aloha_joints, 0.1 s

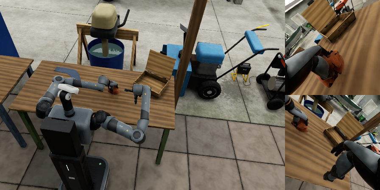R joints 120 140 -99 120 -84 80 -168, 380 -425 253, -8 1 -100, 99 -15 -8, 73, tips 16 2 124, 28 91 125, 6 91 125, -17 91 121. L joints 89 24 -85 88 60 -53 57, 595 -179 84, 2 -2 -100, -80 60 -2, 11, tips 18 -36 121, 25 -61 123, 6 -65 124, -14 -63 121. Torso joints 550. Base. Camera -786 -513 1524, 69 3 -72, 12 -99 7
[1.557, 0.423, -1.479, 1.532, 1.041, -0.924, 1.002, 0.11, 0.018, -0.036, 0.121, 0.025, -0.061, 0.123, 0.006, -0.065, 0.124, -0.014, -0.063, 0.121, 2.087, 2.447, -1.735, 2.093, -1.475, 1.390, -2.936, 0.76, 0.016, 0.002, 0.124, 0.028, 0.091, 0.125, 0.006, 0.091, 0.125, -0.017, 0.091, 0.121, 0.550, 0.000, 0.000, 0.000]

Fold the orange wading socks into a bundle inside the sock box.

[1.557, 0.423, -1.479, 1.531, 1.042, -0.924, 1.002, 0.05, 0.018, -0.040, 0.120, 0.025, -0.058, 0.123, 0.006, -0.063, 0.123, -0.014, -0.059, 0.121, 2.087, 2.447, -1.735, 2.093, -1.475, 1.390, -2.936, 0.76, 0.016, 0.002, 0.124, 0.027, 0.091, 0.125, 0.006, 0.091, 0.125, -0.016, 0.091, 0.121, 0.550, 0.000, 0.000, 0.000]
